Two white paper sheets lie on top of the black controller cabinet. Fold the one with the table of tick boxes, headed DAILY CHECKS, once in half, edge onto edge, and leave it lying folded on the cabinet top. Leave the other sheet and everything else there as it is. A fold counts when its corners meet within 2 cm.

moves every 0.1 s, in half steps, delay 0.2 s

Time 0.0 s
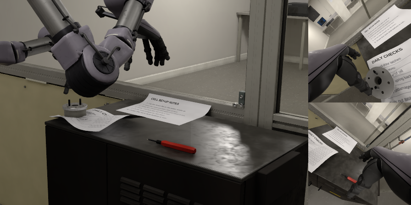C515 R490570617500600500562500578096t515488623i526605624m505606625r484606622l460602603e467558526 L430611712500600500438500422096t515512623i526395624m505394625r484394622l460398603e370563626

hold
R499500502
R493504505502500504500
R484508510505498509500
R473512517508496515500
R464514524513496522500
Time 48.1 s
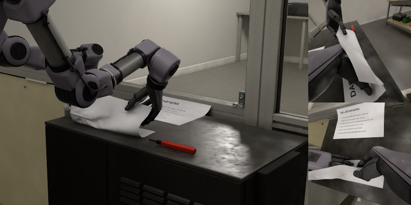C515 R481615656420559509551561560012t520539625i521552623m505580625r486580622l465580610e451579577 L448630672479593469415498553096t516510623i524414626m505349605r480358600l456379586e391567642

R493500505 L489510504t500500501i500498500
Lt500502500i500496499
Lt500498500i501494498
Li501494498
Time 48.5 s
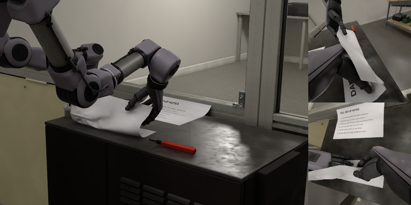C515 R481615656420559509551561560012t520539625i521552623m505580625r486580622l465580610e451579577 L448630672479593469415498553096t516509624i524414626m505349605r480358600l456379586e391567641

Li501495498
Lt500503499i500497499
Lt500504499i500499501
Lt499504499i499505502
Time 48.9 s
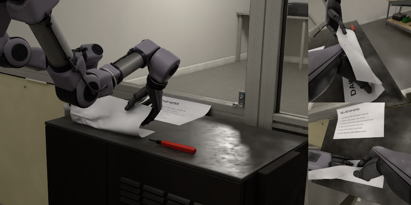C515 R481615656419559509551561560012t520539625i521552623m505580625r486580622l465580610e451579577 L447631672478593470415497553096t516508624i525409624m505349605r480358600l456379586e391567641

Li499506502
Lt500499500i499506502
Lt500498501i499506502
R499506504494500500500 L498502499500500500500t499498501i502484499m500541519r503531520l504519517
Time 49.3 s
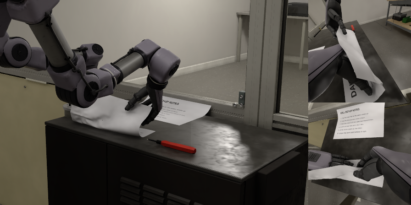C515 R481615656420559509551561560012t520539625i521552623m505580625r486580622l465580610e451579577 L448630672478593469415498553096t516512623i524412625m505349605r480358600l456379586e391567641

R501516514483502501500 Lt499502500i502477496m500542521r503528519l504518516
R503522521477504502500 L498502499i502478495m500530513l503513511
R505522522477504502500 Li501494498m500517504r501514506l501505504
R500522516482502500500 Li500502501m500515503r501513505
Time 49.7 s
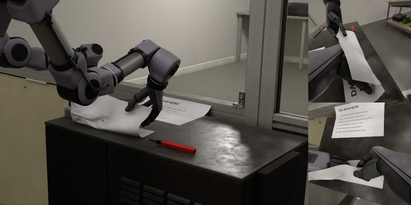C515 R482617658419558505551566555012t520539625i521552623m505580625r486580622l465580610e453575582 L448630672480593469415500553096t515511623i526395624m505382622r482378615l460395601e391567641

R500518513487502500500 Lm500516503r502516506
R499518507 L495504503i500502501m500513502r502517506
R499516504498500499500 L499496510503500505500r502518506l500501501
R499512502 L507488519509498502500r502519505
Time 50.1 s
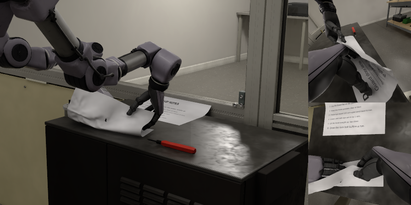C515 R482621661418558500551573546012t520539625i521552623m505580625r486580622l465580610e455569588 L449629672481593469415501553096t515512623i526394624m505393625r483386619l460398603e391567642

L515484528515498497500m500496500r502516504l500500501
L524484533522498490500m500493499r500503501
L532482537527498483500r499491498
L529478537527496483500r499489497
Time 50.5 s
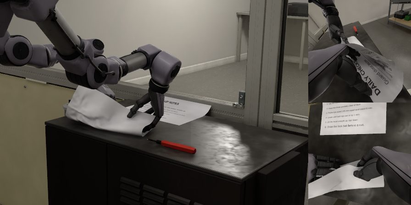C515 R483623661419559499552573545012t520539625i521552623m505580625r486578622l465578610e455569588 L451626677484596476415499552096t515512623i526394624m505399626r485406625l460399604e392565642

L526468537526496485500r499492498
L519450537522496487500m500499500
L512430536516496487500
L498418530512494489500
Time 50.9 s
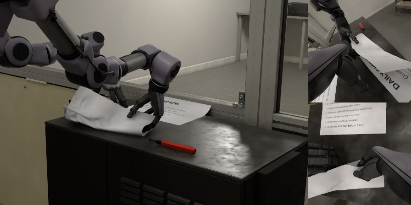C515 R483623661419559499552572545012t520539625i521552623m505580625r486578622l465578610e455569588 L458621686496600494413499550096t515512623i526394624m505394625r484395622l461399604e392567640

L482416516508494494500
L465426495504496498500
L452440476500498500500
L442468457
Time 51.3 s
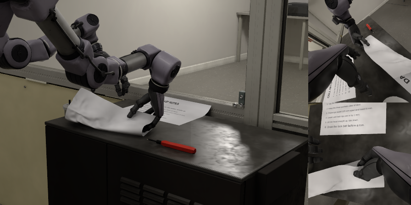C515 R483623661419559499552572545012t520539625i521552623m505580625r486578622l465579610e455569588 L456603691503600503411501546096t515512623i526394624m505394625r484394622l461399604e390569639

L437492442497504503500
L448504446
L475504474
L494502495
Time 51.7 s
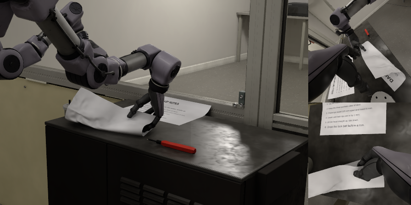C515 R483623661419559499552572545012t520539625i521552623m505580625r486578622l465579610e456569589 L444597681502600503412501547096t515512623i526394624m505394625r484394622l461399604e385577629

hold
hold
hold
hold
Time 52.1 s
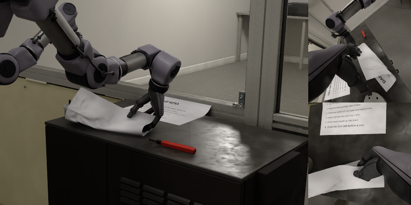C515 R483623661419559499552572545012t520539625i521552623m505580625r486578622l465579610e455569588 L443597680502600503412500547096t515512623i526394624m505394625r484394622l461399604e385578629

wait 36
Lt502499501i500499500
Lt525484503i501491496m500494500r500498499
Lt553453493i502478488m500482496r499489496l499495497
Lt556425474i503471481m500467488r498481492l498492495
Lt526413456i503473479m500467484r497473484l497485488
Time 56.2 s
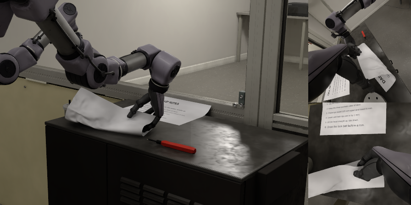C515 R483623661419559499552572545012t520539625i521552623m505580625r486578622l465579610e455569588 L443597680502600502412500547095t544495625i527385620m505386624r484390621l460398603e385578629

Lt489428458m500474482r497473480l496481482
Lt477459476i501494494m500487489l497487487
Lt484485492i500501501m500494494l499494493
Lt495503504i498518516m500514511r500503503
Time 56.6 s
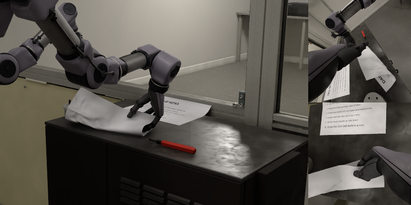C515 R483623661419559499552572545012t520539625i521552623m505580625r486578622l465579610e455569588 L443597680502600502412500547033t564401576i530359600m505349605r480358600l456380588e385578629

Lt495518512i495549528m500560522r504534520l503513510
Lt486532513i493572523m500597497r508583511l511552513
Lt474541505i493568509m500585460r508594469l516576485
Lt468540495m500544454r505562450l512563460
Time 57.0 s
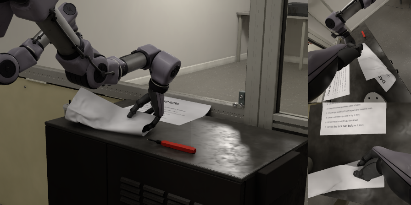C515 R483623661419559499552572545012t520539625i521552623m505580625r486578622l465579610e455569588 L443597680502600502412500547000t553415586i525406628m505412624r484398620l461401604e385578629

Lt479524494l505526461
Lt490512496m500502493
Lt496503497i500503499m500501495r500500494l500501494
L505500491495500496500t498502497i500503499l500499496
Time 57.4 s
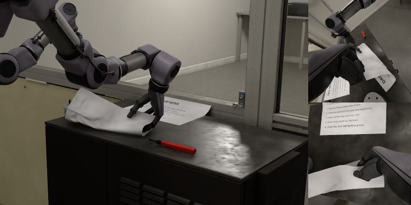C515 R483623661419559499552572545012t520539625i521552623m505580625r486578622l465579610e455569588 L443597680502600502412500547000t524453583i521447626m505456578r489460570l473463564e385578629

L522500474489502485500t498502498i500505498
L533500460484502476500
L539502454482500472500i500503499
L537508456482500472500i500501500
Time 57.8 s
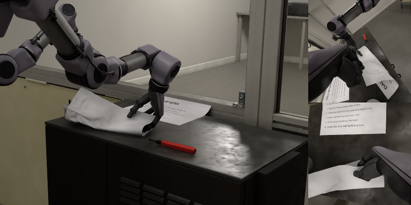C515 R483623661419559499552572545012t520539625i521552623m505580625r486578622l465579610e455569588 L447597675511599495413512548000t521456580i520452624m505457574r489460566l473462560e384579627

L535520459482500469500
L529534462482500469500
L525546464483500470500
L521550468485500472500
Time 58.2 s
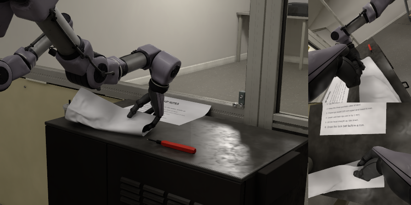C515 R483623661419559499552572545012t520539625i521552623m505580625r486578622l465579610e455569589 L455601665532593483418536545000t521456580i520453624m505457574r489460566l473462560e379583622

L516550474487498476500
L513552482490498481500
L506552492495500488500
L503546497496500492500
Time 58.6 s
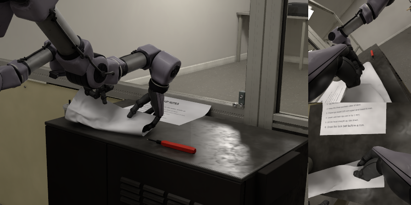C515 R483623661419559499552572545012t520539625i521552623m505580625r486578622l465579610e455569589 L460611659548584474426554540000t521456580i520453624m505457574r489460566l473462560e373586620

L498524499
L498508499
hold
hold
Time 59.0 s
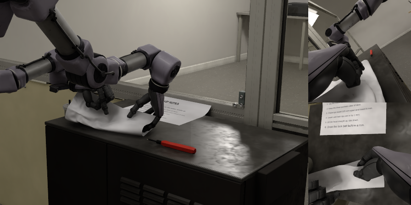C515 R483623661419559499552572545012t520539625i521552623m505580625r486578622l465579610e455569588 L461617659551582473428558539000t521456580i520453624m505457574r489460566l473462560e372586620

L500520500
L498538499
L498542499
L498536499
L500530500
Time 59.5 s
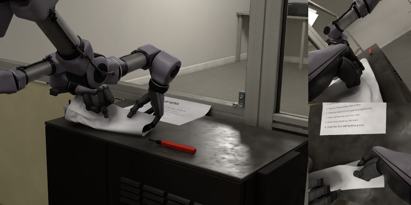C515 R483623661419559499552572545012t520539625i521552623m505580625r486578622l465579610e455569588 L460622659551582473428557539000t521456580i520453624m505457574r489460566l473462560e371586621

L499528502
L499524502
L498520499
L500514497
